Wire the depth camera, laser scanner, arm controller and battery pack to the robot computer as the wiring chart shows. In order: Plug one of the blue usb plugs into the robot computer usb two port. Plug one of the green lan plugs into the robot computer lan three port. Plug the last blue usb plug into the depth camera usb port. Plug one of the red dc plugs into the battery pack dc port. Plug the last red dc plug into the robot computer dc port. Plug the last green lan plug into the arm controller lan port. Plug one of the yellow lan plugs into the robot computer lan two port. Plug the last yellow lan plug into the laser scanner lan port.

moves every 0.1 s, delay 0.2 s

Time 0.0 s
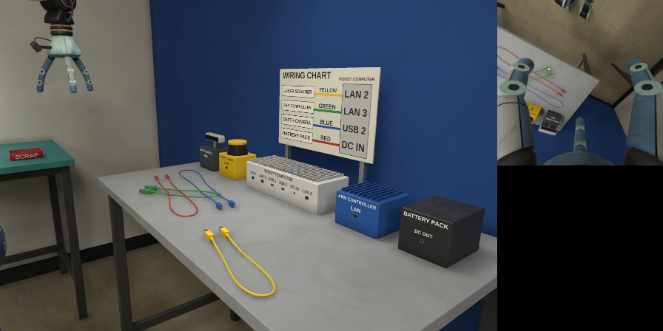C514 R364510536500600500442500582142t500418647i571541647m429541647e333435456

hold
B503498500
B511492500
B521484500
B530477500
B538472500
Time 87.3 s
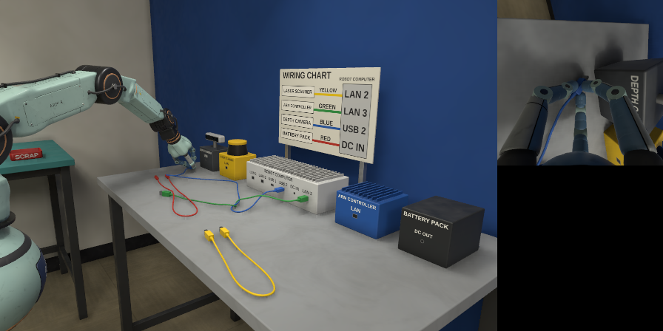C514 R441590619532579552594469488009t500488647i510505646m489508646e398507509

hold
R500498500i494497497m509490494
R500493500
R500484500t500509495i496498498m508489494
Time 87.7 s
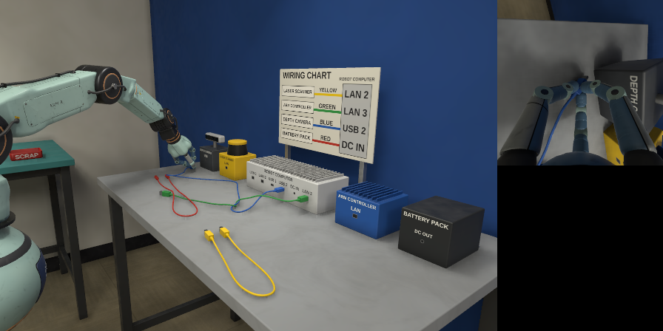C514 R441590619532579553594469488007t500489647i508505645m490508646e398507509

R500476500i498499499
R499473499
R499475499i499500500m508489495
R500481499
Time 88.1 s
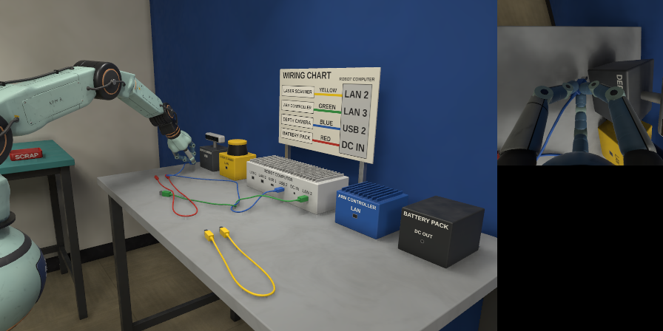C514 R442583619532579552594469488006t500489647i506504644m489508646e397503508

R500489500
hold
R500499500i500500501m508489494
hold
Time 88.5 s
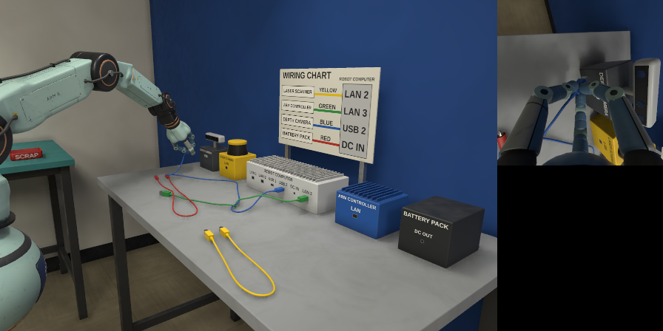C514 R441575618532579552594469488006t500488647i506504644m489507647e397498506

hold
B500499500
B500496500
B500489500
Ri501500500 B500481500
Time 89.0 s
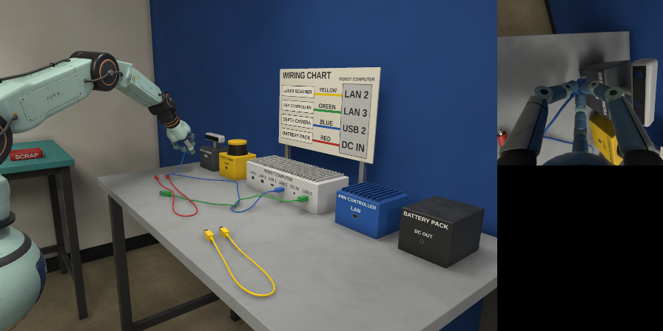C514 R441575618532579552594469488006t500488647i507504645m489507647e397498506

B500475500
B500471500
B500469500
B500469500
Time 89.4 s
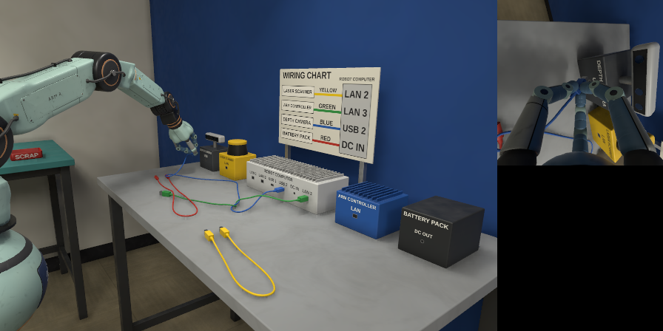C514 R446575612532579552594469488007t500488647i507504645m489507647e401498500

B500472500
B500477500
B500484500
B500492500
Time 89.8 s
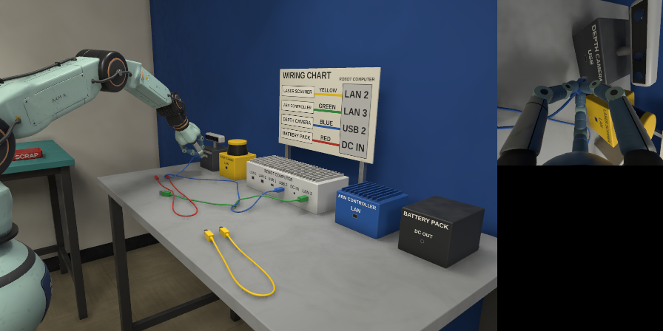C514 R453575601532579552595470488007t500488647i508505645m489507647e409498489

hold
hold
hold
hold
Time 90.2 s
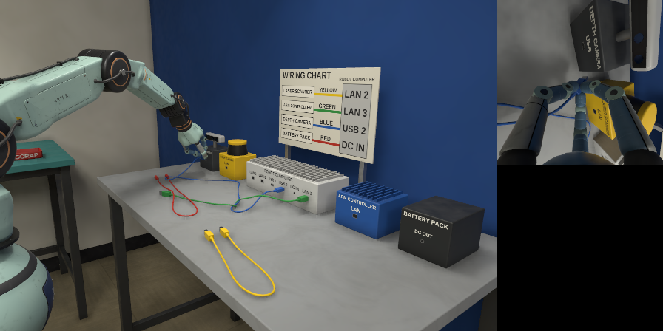C514 R456575597532579552595469488007t500488647i508505645m489507647e412498486

hold
R500499500502501501500
R499499500504503503500
R499499500506505505500
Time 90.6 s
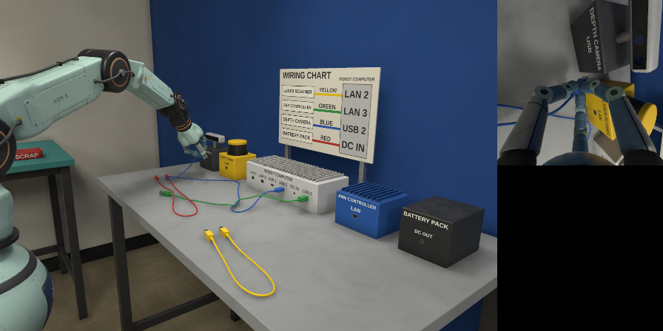C514 R456575598532579552594469488007t500488647i508505645m489507647e411498486

R499498501508506507500
R498499501511507509500
R497500501512507510500
R496501502513508510500
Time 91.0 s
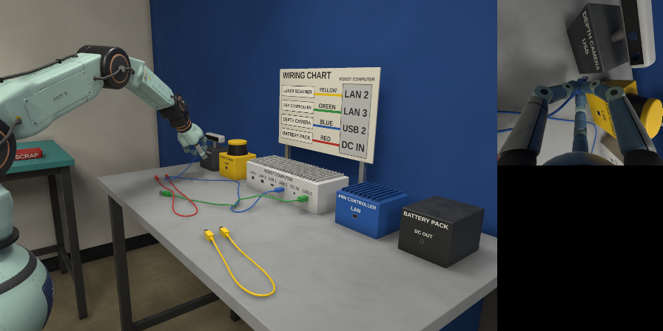C514 R455574598530576557595478479007t500488647i508505645m489507647e412495484

R496501502513508511500
R495503502512508511500
R495503503512508511500
R494504503512507512500
